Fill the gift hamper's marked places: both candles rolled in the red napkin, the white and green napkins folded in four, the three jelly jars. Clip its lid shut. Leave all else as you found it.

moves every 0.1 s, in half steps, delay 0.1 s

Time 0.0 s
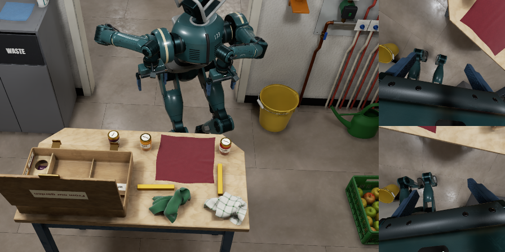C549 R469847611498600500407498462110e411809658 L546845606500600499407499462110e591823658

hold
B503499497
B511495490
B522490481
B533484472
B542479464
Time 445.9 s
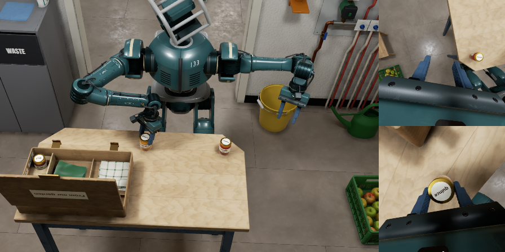C549 R461884560481597484431498573052e401807562 L608823543482592465410499544050e635816621

hold
R500500500500500500492
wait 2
R500480500
R502460499
R500448500e499462512
R497446499
R487450493
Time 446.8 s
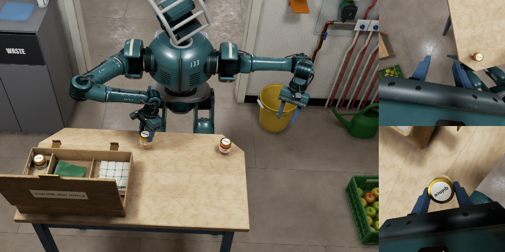C549 R461877560481597484431498573051e400803564 L608823543482592465410499544050e635816621

R476458490501500502500
R469458489
R468454487500502500500
R467452486
R465456485
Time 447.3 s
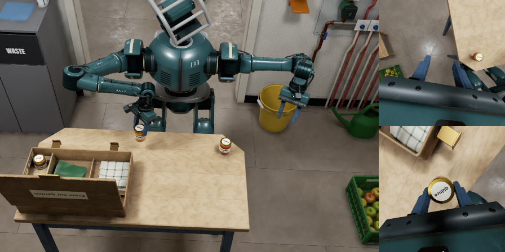C549 R455865558480597485432498573051e392797572 L608823543482592465410499544050e635816621

R456470481500502500500
R444488475500504500500
R437494470
R435496471499502503500
R435494471499504503500
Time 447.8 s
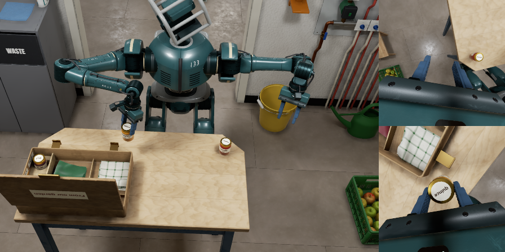C549 R441858552481597485433498574051e380799584 L608823543482592465410499544050e635816621

R435494471e469512548
R436494468500504500500
R438494469
R437494470500502500500
R435494471498502501500
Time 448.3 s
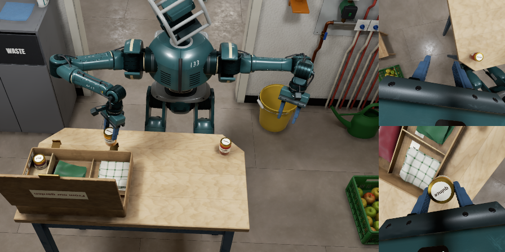C549 R422857543480597486435498576051e372805598 L608823543482592465410499544050e635816621

R436494473498504501500
R437494475
R439494474500504500500
R439496474
R439496474
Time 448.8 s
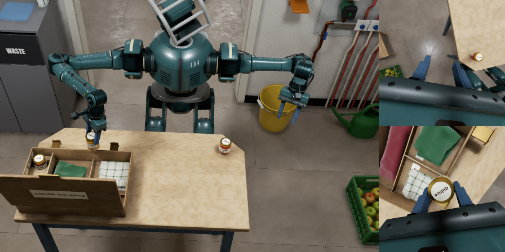C549 R406856536480597486438498578051e369808604 L608823543482592465410499544050e635816621

R439494474499502503500
R439496471499504503500
R440498468500504500500e500496500
R439500467500504500500e501496497
R440500464e502498492
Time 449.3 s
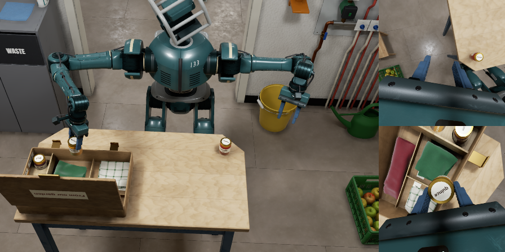C549 R387855528479597487440498580051e369809605 L608823543482592465410499544050e635815621

R440502464500502500500e505494488
R439500462498504501500
R437496463498504501500
R437498463
R437500463500504500500
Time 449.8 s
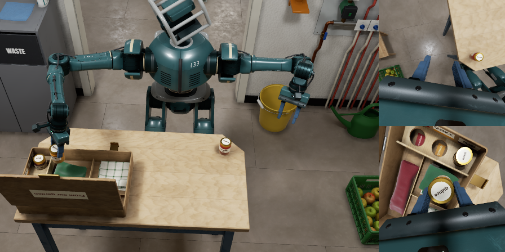C549 R372855519479597487442498581051e370808601 L608823543482592465410499544050e635816621

R439500462
R440502464499502503500
R443506465499502503500
R455512472
R468518478
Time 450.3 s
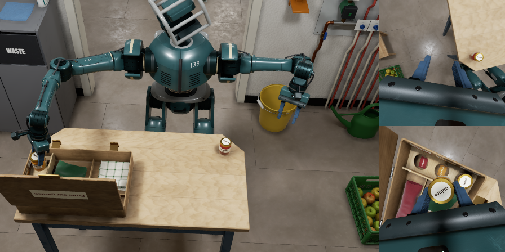C549 R355856509478597488444497583051e374807592 L608823543482592465410499544050e635816621

R475520484
R479522486
R489524492
R499526498
R503524501
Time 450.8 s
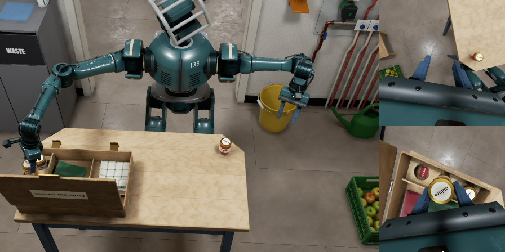C549 R348863504478597488444497583051e377809587 L608823543482592465410499544050e635816621

R501524502e498502505
R501526502
R500524500
R500516500
hold
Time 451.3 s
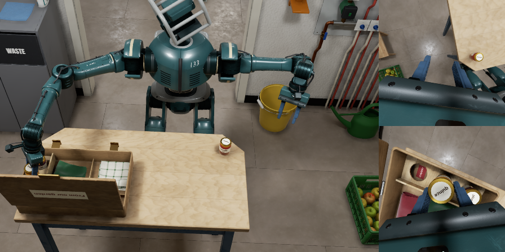C549 R349870505478597488444497583051e376811587 L608823543482592465410499544050e635816621

hold
hold
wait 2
R500502500
R500506500499502498500
R502510499
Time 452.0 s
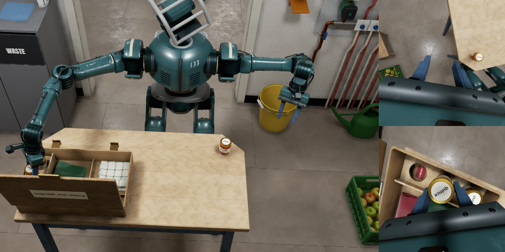C549 R349871505478597488444497583051e376812587 L608823543482592465410499544050e635816621

R503510501
R501510502
R499508503
R500508500
R500510500
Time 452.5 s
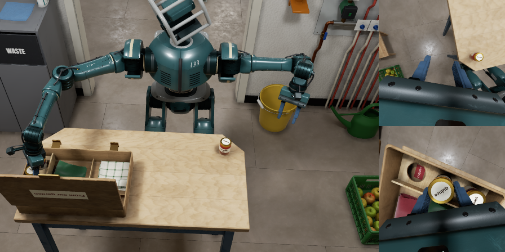C549 R349874505478597488445498583051e376813587 L608823543482592465410499544050e635816621

R500512500
R500512500
R500510500
R500508500
R500508500
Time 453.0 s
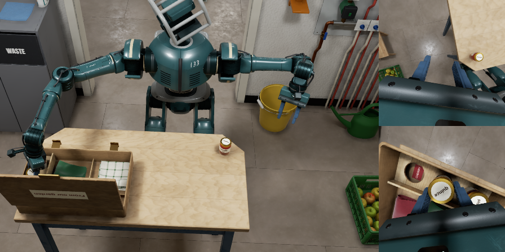C549 R349877505478597488445498583051e376814587 L608823543482592465410499544050e635816621

R500510500
R500510500
R501510502
R501510502
R500508500
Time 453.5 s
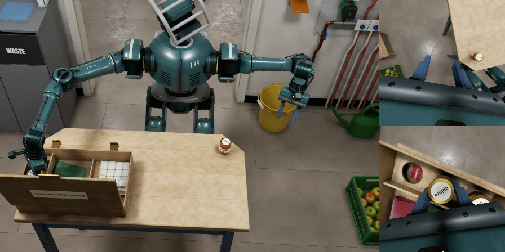C549 R349880505478597488445498583051e376815586 L608823543482592465410499544050e635816621

R500508500
R502510499
R501512502
R501514502
R500500500
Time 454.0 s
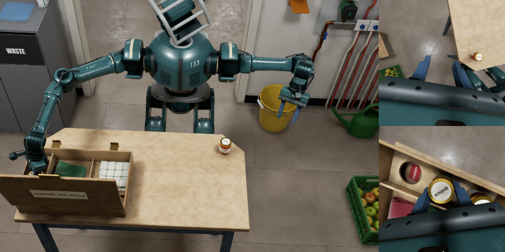C549 R349882505478597487445498583051e376816586 L608823543482592465410499544050e635816621

hold
hold
hold
hold
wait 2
R501502502500500500514
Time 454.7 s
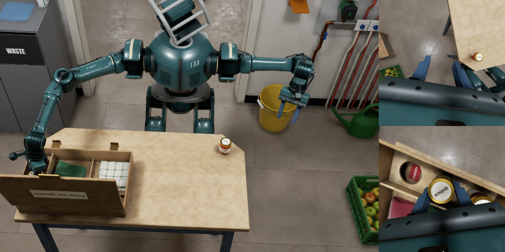C549 R349882505478597488445498583051e376816586 L608823543482592465410499544050e635816621

R501502502500500500508
hold
hold
R501498502
R504486503
R505472502
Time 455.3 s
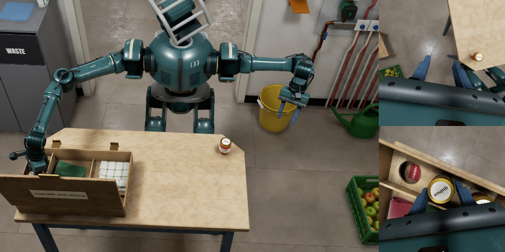C549 R349882505478597488445498583059e376816587 L608823543482592465410499544050e635816621

R505464502
R505462504
R505462504
R504464503
R502478504
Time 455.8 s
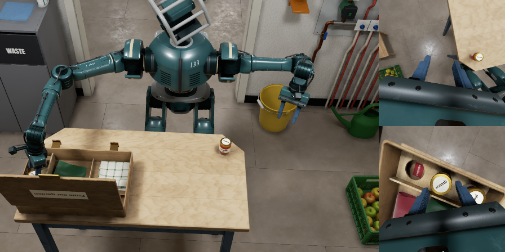C549 R350873506478597487445498583059e375813589 L608823543482592465410499544050e635816621

hold
hold
hold
R526486507501494502503
R552470513499486503507
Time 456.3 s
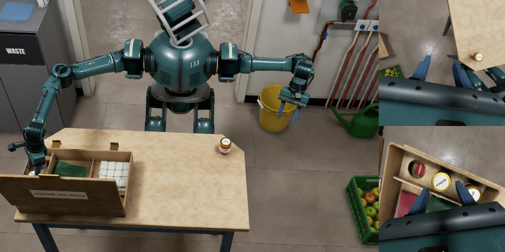C549 R351870506478597488444498583059e375812590 L608823543482592465410499544050e635816621

R561462522497484504500
R561466524497484504500
R570480522497480504500e489492526
R580494519496476502500e492492523
R584500517496476502500
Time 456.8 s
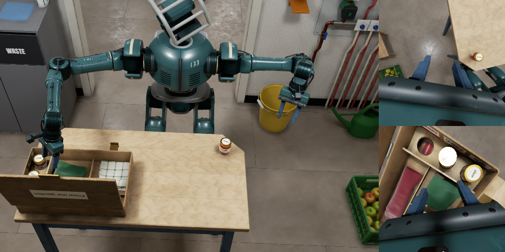C549 R369862512477595481431498572066e371810598 L608823543482592465410499544050e635816621

R581500516496476502506
R581500516496476500500
R581498516496476500500
R581496516496476502497
R580496519498476501500
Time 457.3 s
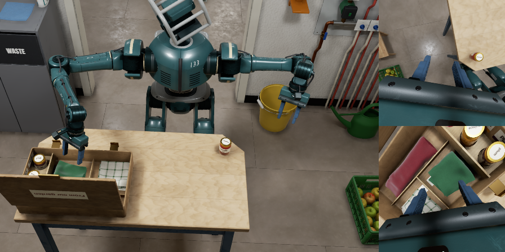C549 R392862516480594472416499555072e370811602 L608823543482592465410499544050e635816621

R580496519498476501500
R579496517496476502500
R581496516496474500500e508490485
R583494515496474500503e509486482
R584494517496476502500e510484476
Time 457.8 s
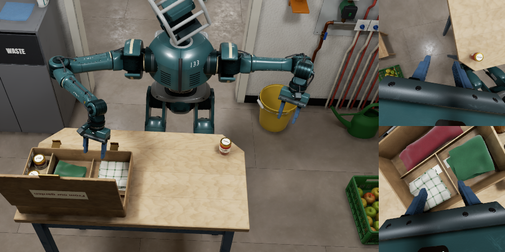C549 R414861521486593465406499534071e371810599 L608823543482592465410499544050e635816621

R585498518496476502500
R584502517496476502500
R583502515496476500500
R584500517496476500500
R582498518496476502505
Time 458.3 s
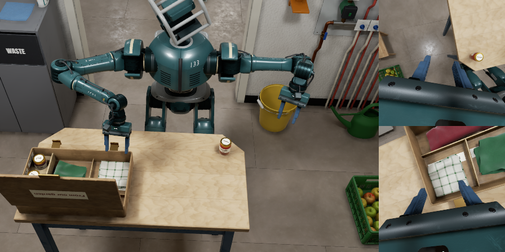C549 R437860525493591459401498512072e375806590 L608823543482592465410499544050e635816621

R583498519496474502500e529484457
R585498523497472499500e531480461
R587498527496472497497
R587498528496472497500
R587502528496472497500
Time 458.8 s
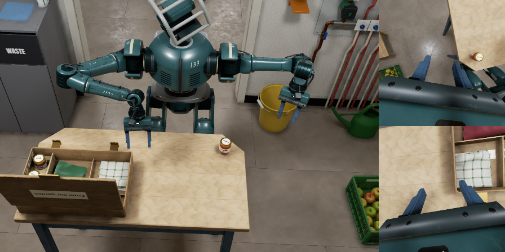C549 R461860532504589455401498487074e384802579 L608823543482592465410499544050e635816621

R585504527497472499500
R583504528497472499500e549492456
R583502528498472496500e554490460
R586502525498474496500e560492459
R589502523496474497500e566496458
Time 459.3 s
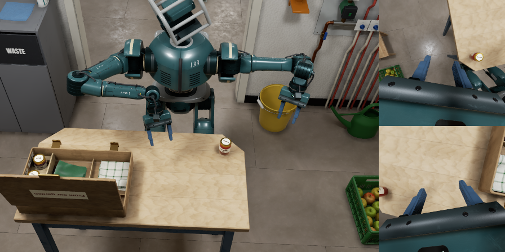C549 R485860540517588456408499462074e397800566 L608823543482592465410499544050e635816621

R591502526496472497500e570498461
R588502530496472497500e570498465
R586504529497472499500e570500470
R585504527497472499500e570502474
R587502524496472497500e570502479
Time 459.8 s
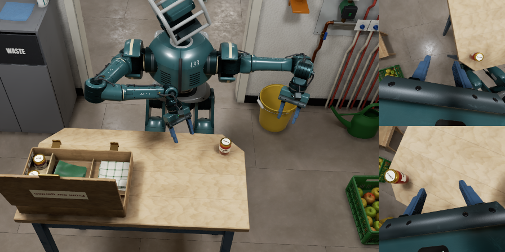C549 R509861547529587459421498439074e417799556 L608823543482592466410499544050e635816621

R588500526496472497500
R578508527499476498500
R567516528499480498500
R563518525498482496500
R568518525499482498500
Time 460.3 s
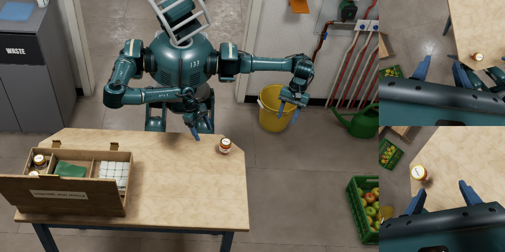C549 R531863555539585465436497423074e435801551 L608823543482592465410499544050e635816621

R573516522499482498500e564512498
R572514521499482498500e562508501
R550518514
R524520507
R513522502
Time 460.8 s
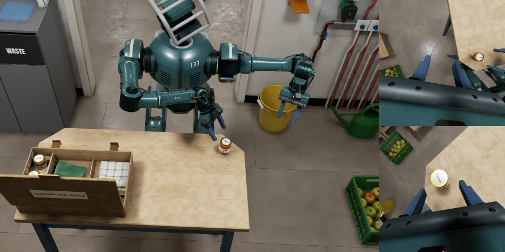C549 R547868560544585470447497415074e451805551 L608823543482592465410499544050e635816621

R511522499
R507514501
R503504501
hold
hold
R505508497500500500503
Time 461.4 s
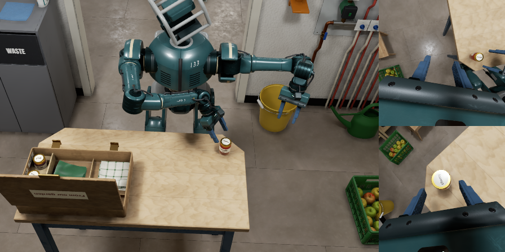C549 R549872560544585470447498415074e454808550 L608823543482592465410499544050e635816621

R511518494
R512522493500498500495
R511520494
R510518493
R510518493499500498500
